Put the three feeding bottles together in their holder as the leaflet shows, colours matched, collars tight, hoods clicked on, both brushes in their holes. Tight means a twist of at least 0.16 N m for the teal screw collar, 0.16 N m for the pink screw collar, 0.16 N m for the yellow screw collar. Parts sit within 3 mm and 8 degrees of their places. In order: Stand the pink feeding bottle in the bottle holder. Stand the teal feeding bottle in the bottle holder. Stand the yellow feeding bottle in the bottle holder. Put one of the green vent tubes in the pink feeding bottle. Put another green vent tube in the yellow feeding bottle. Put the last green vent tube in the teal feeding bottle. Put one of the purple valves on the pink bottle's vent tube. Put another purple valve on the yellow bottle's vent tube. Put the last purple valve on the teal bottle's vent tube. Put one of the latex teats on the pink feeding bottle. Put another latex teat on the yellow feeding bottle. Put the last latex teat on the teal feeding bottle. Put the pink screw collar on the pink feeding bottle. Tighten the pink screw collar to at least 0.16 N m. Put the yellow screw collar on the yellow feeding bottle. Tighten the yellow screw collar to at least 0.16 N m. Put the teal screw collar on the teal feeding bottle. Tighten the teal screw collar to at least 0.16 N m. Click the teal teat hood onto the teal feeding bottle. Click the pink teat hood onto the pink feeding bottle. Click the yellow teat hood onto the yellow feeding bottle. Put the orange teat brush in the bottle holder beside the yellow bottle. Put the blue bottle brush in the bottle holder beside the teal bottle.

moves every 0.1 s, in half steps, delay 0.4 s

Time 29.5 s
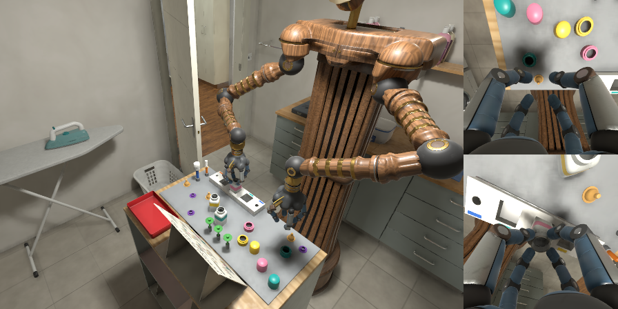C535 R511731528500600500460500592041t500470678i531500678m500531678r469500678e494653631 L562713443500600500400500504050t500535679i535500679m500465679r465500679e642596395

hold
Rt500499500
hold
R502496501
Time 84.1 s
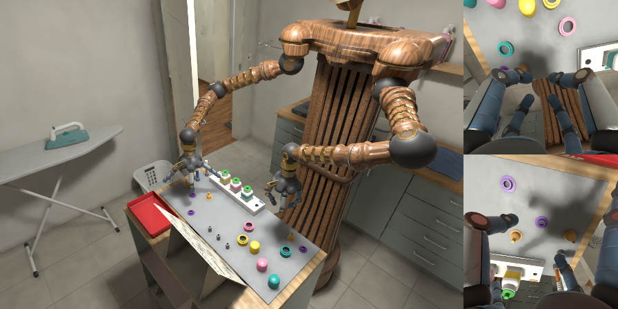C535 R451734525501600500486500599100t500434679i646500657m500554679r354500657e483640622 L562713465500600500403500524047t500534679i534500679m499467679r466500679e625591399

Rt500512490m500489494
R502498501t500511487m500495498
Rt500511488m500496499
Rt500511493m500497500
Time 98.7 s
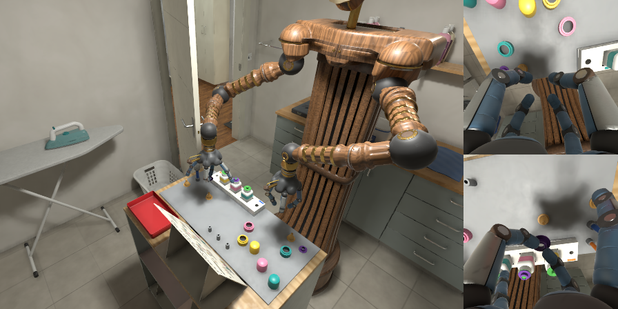C535 R477721522499600498519502598015t500483663i621500674m500518664r378500674e489647627 L563713465500600500403500524047t500534679i534500679m499467679r466500679e625591399

R541520545501490498500
R523524525503492499500
R509518510503496499500
R504510501
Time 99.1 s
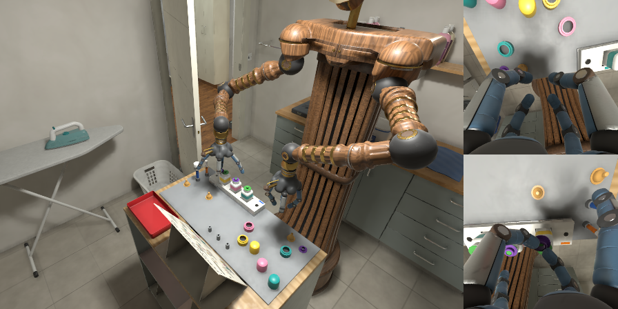C535 R492721541499600499508501600015t500483663i621500674m500518664r378500674e499646647 L562713465500600500403500524047t500534679i534500679m499467679r466500679e625591399

hold
hold
hold
hold
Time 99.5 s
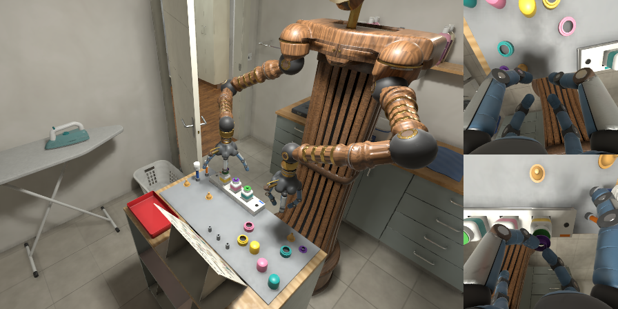C535 R496726545499600500504500600015t500483663i621500674m500518664r378500674e500646649 L562713465500600500403500524047t500534679i534500679m499467679r466500679e625591399

hold
R501498498
R499500497
R501502498
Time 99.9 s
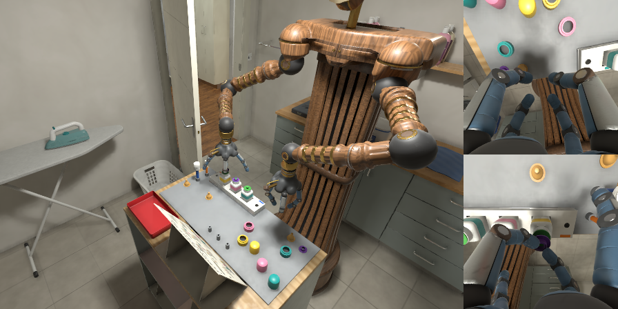C535 R496726545500600500504500600015t500483663i621500674m500518664r378500674e500646649 L562713465500600500403500524047t500534679i534500679m499467679r466500679e625591399

R502506501
R502506501
R502506501
R502506501
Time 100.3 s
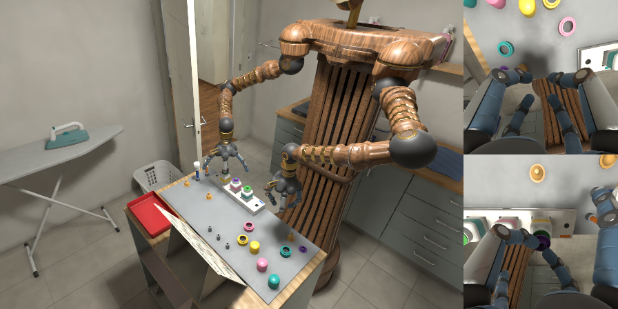C535 R496726545500600500504500600015t500483663i621500674m500518664r378500674e500646649 L562713465500600500403500524047t500534679i534500679m499467679r466500679e625591399

R500506500
R501506498
R503506499
R504506499
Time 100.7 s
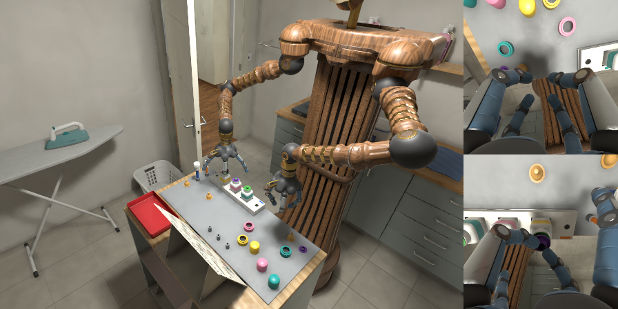C535 R496728545500600500504500600015t500483663i621500674m500518664r378500674e500646649 L562713465500600500403500524047t500534679i534500679m499467679r466500679e625591399

R504506501
R502498501
hold
hold
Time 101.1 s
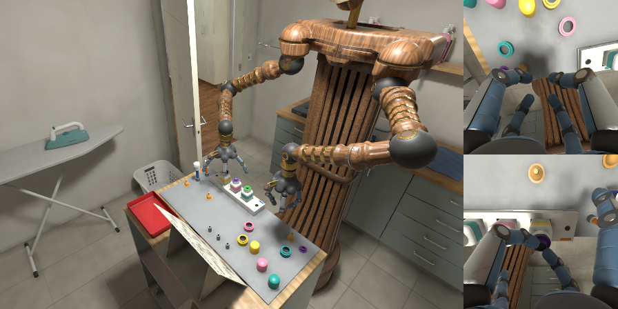C535 R495730545500600500504500600015t500483663i621500674m500518664r378500674e500647649 L562713465500600500403500524047t500534679i534500679m499467679r466500679e625591399

hold
R504498499
hold
Lm501499500
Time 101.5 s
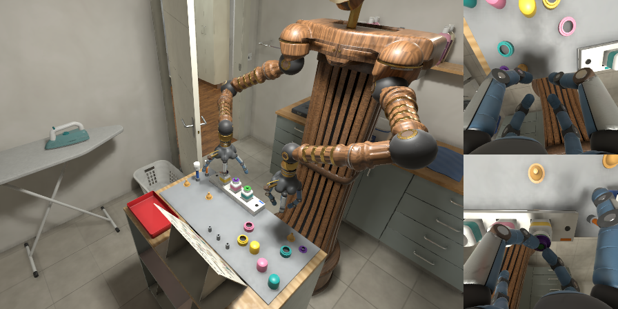C535 R495730545500600500504500600015t500483663i621500674m500518663r378500674e500647649 L562713465500600500403500524047t500534679i534500679m499467679r466500679e625591399

Lt500506502i509500503m501493502r490500503
Lt500526506i541500507m500472506r471500507
Lt500552506i574500500m500447505r422500499
Lt500559501i593500481m500440499r402500479
Lt500548494i573500473m500449494r429500479
Lt500527493r466500482
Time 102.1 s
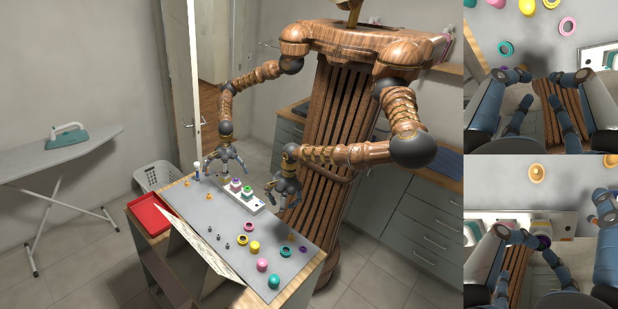C535 R495730545500600500504500600015t500483663i621500674m500518663r378500674e500647649 L562713465500600500403500524054t500537680i539500681m500463680r462500681e625591399

Lt500513496i517500487r485500489
Lr488500491
hold
Rt500503498 Lt500497500m500500499
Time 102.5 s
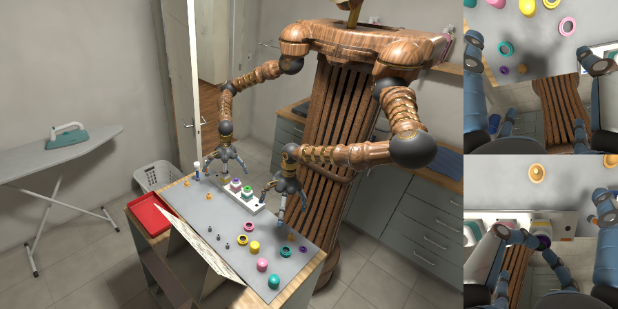C535 R495730545500600500504500600015t500483663i621500674m500518663r378500674e500647649 L562713465500600500403500524184t500602682i635500666m500398681r367500668e625591399

Rt500501499m500497498 L508506495t500487500m500506500
Rt500499500m500501500 L516518486m500511500
L522528480t500490500m500511500
R503496499t500498500m500503500 L525534477t500494499m500511499
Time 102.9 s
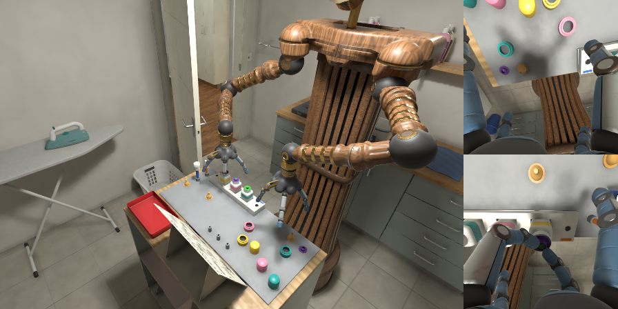C535 R495730545500600500504500600015t500483663i621500674m500518663r378500674e500647649 L562713465500600500403500524195t500611679i645500658m500391679r355500659e625591399

R500478500500502500500t500495500i507500496m500505500r493500496 L529536474t500495499m500510499
R495454502500504500500i515500491r485500491 L529536474t500495500m500511500
R466448505500504500500i519500488r484500490 L529536474t500494500m500512500
R431460507500506500500i516500489r485500489e482476496 L529536474t500493500m500513500
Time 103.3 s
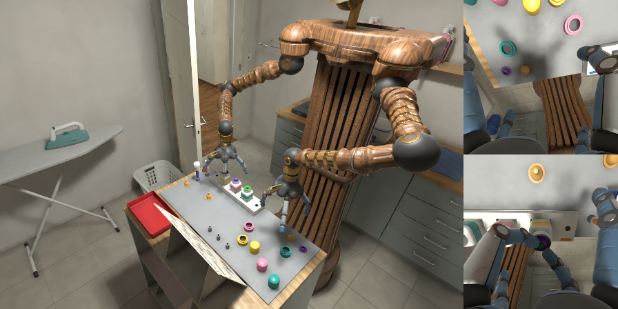C535 R495730545500600500504500600017t500482663i621500674m500518663r378500674e500647649 L566718462500600500403500524174t500596679i645500658m500403679r356500659e627593398

R410474508501506498500i510500492r489500492e481478493 L527536474t500492500m500512500
R401480509500506500500i506500495r492500494e478476490 L527536474t500492500m500512500
R401482509499506502500e477476487 L529536474t500492500m500512500
R405482510499506502500i502500498e478478484 L530536475t500492500m500512500
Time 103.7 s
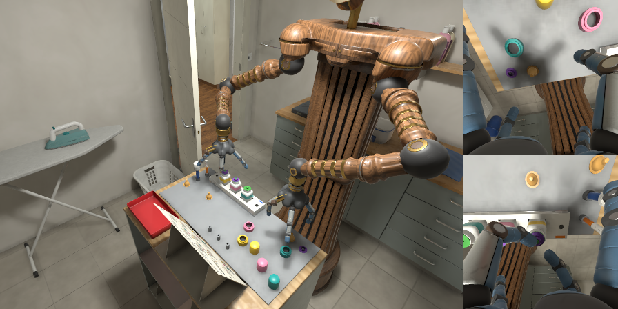C535 R487720546500600500507500600026t500477663i640500663m500523663r362500664e497642650 L572727455500600500403500524150t500588679i645500658m500419679r356500659e635598396

R405482510r499500499e477478481 L530536475t500492500m500512500
R407482511499504502500e476478478 L529536474t500492500m500512500e532528499
R418484509499506502500i503500497e478482477 L528536476t500491500m500512500e547544500
R434486506499506502500e482486479 L530536475t500488500m500512500e546542502
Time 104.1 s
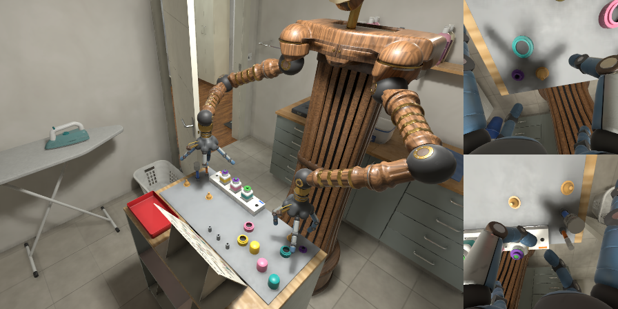C535 R465717547500600500512500599026t500477663i646500658m500523663r356500659e493636648 L578735450500600500403500524125t500578679i645500658m500433679r356500659e641602395

R461490503501504503500e486492484 L530538475t500488500m500512499e545540504
R489494502i505500496 L527538474t500488500m500512494e551546506
L523532477t500488500m500512490e542540507
R504498501i503500497 L521524482t500488500m500511487
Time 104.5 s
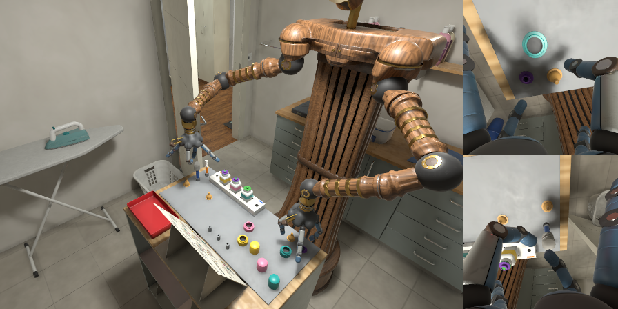C535 R446713549501600500516500599026t500477663i643500661m500523663r356500659e489632644 L584744444500600500403500524100t500566679i645500658m500447679r356500659e650609395

L514514490t500488496m500511490
Lt500488491m500511494
Lt500489488m500509497
Ri499500501 Lt500488488m500503499
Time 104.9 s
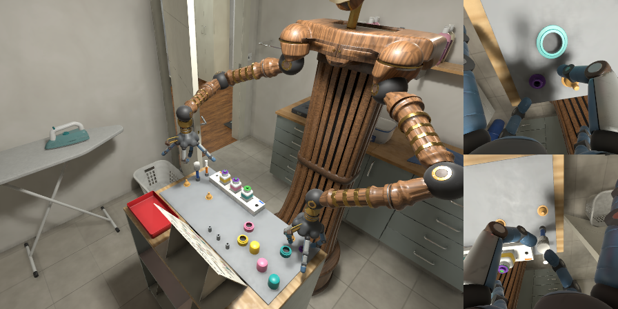C535 R444713549500600500516500599026t500477663i646500657m500523663r356500659e488631644 L588751439500600500403500524072t500553679i645500658m500461671r356500659e658616396

Lt500489493m500502500
Lt500492496m500501500
Lt500495499
Lt500506503i499500500m500503498r499500499
